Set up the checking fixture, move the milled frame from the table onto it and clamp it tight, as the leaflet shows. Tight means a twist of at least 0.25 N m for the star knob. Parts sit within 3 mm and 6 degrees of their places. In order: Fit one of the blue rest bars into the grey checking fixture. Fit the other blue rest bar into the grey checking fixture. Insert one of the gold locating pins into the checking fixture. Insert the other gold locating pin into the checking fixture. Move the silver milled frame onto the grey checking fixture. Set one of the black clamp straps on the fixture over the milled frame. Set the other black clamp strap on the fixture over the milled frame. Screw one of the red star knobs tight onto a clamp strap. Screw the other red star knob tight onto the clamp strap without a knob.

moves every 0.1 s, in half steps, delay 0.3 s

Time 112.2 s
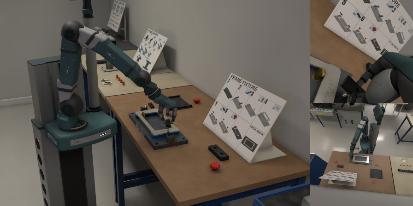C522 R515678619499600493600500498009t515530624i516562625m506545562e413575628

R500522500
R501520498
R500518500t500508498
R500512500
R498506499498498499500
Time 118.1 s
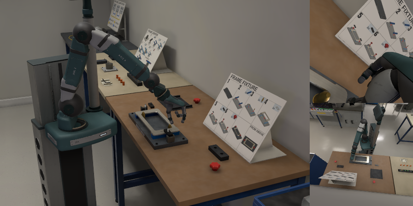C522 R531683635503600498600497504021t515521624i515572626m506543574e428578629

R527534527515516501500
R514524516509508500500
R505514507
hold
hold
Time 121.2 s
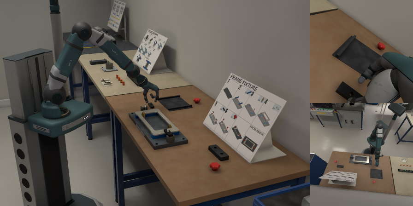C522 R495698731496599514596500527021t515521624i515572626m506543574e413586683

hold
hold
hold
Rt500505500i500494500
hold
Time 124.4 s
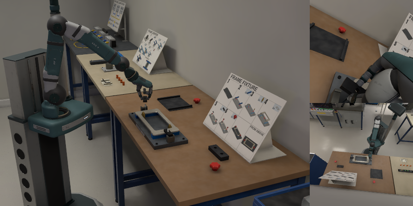C522 R487677694500599516600500500008t516529624i516561625m507545563e387575666

R501504498t501511497i501490497
R501508498498498499500t501510497i501491497
R501514498497498501500t501509498
R501522498t500508498i501492498
R503526499
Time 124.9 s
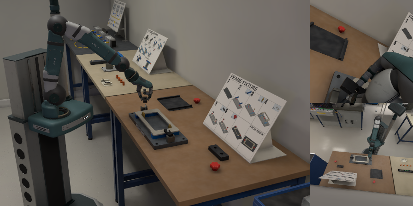C522 R487678693500599515600500501009t516529624i515562625m507545563e388575667

R501524498
R498522499t501507498i501492498
R498520499
R500516500
R501510498i501493498
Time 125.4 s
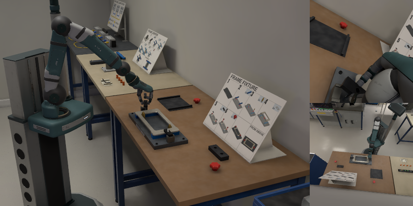C522 R487685693499599515600500501009t516529624i515562625m507545563e392576667

R500504500497496501500
R500500500494492499500
R500500500492488498500
R499500502489484499500
R501500503487480500500
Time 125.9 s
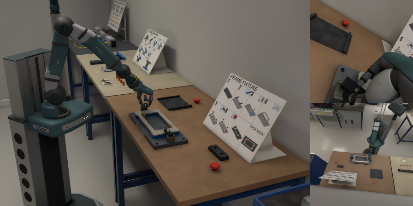C522 R487687693499599512600500504009t516529624i515561625m507545563e394577668

R500500504486478497500
R498500504486478497500
R498500504486478497500t498507499
R499502502488482496500
R499502502491486496500
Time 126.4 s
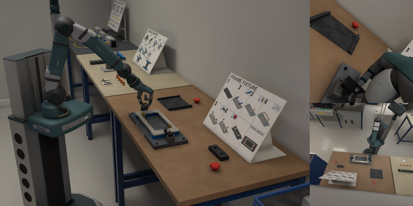C522 R487686693500600500598500522009t517529624i515562625m507545563e395577668

R499500502495490497500
hold
hold
R500502500498498499500
R500502500496494498500
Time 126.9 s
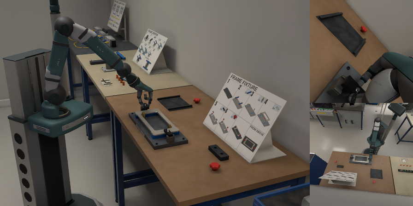C522 R487686694503600493594500533009t516529624i515562625m507545563e395577669

R500500500494492499500
R498502499496494500500
R498504499498496499500
R500508500
R500514500
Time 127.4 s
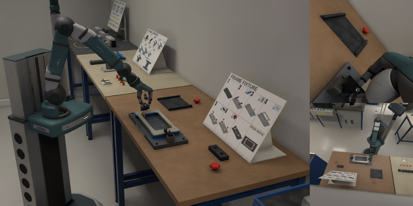C522 R487687694504599490593500538009t516529624i515562625m507545563e395577669

R501518498
R501512498
R498506499
hold
R501502498
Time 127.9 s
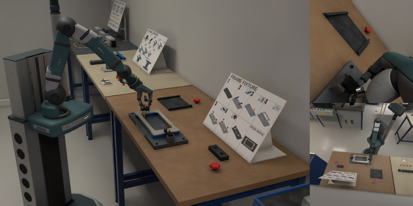C522 R487690694504599489592500538009t515529625i515562625m507545563e397577669

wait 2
Rt500505499i501494499
Rt500502500i500498500
Rt500499500i500501500
Rt500497500i500503500
Rt500495500i500505500
Rt500492500i500510500m500498503
Rt500495500i500507500m500497505
Rm500499509
hold
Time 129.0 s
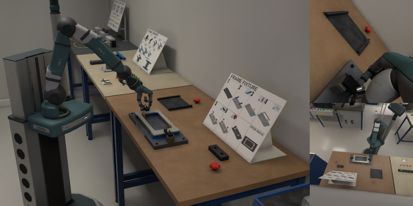C522 R487690694504599489592500538015t515525625i515566626m507545563e397577669

Rm499501505
Rm499501503
R500494500
R500486500
R504476502502502501500
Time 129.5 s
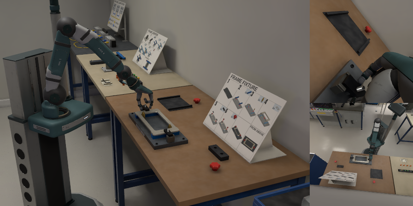C522 R487690694504599489592500538021t515521625i515572626m506543573e397577669

R510470507503504499500
R528470516507508499500
R545478527512512499500
R565490539519518498500
R582502550524524496500
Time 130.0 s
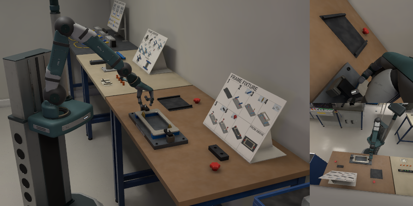C522 R490684695504600492594499535022t515521625i515572626m506544574e395577669

R593508556527526496500t504514499
R591512555529526496500t501504500
R588508556529526496500t500501500
R590510557529524496500
R590512557530524497500
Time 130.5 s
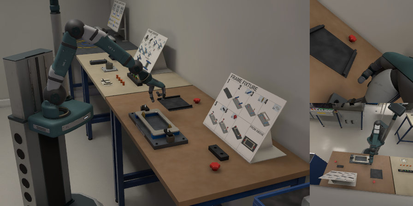C522 R509684707505599510598493517021t515521624i515572626m506544574e411583674

R589510554530526497500
R589510554532526498500
R591512555532524498500
R589512554532524498500
R588512553532522498500
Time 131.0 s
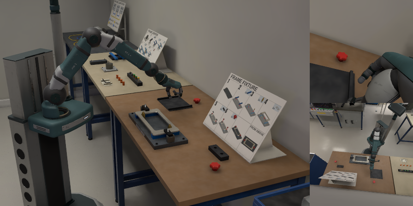C522 R534686723511593535599492491021t515521625i515572626m506544574e429596682

R579510548530520499500
R567508540525516499500
R547506526519512498500
R530504515512508499500
R514502507
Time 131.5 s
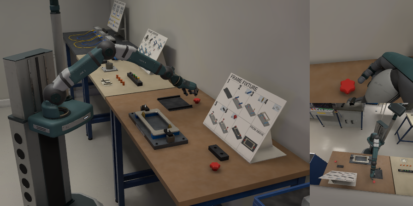C522 R558688740520580557595499468021t515521625i516572626m506544574e443615688

R505500503503502499500
R500500500
hold
Rt500495500i500505500
R500506500t500493500i500507500
